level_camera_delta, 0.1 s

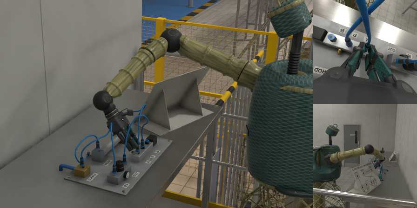R -76 959 1775, 57 79 -21, -34 -1 -94, 13. Base. Camera 1036, 1 40 92, 100 -3 0

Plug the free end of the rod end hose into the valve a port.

R500508500501500501488 B500500500
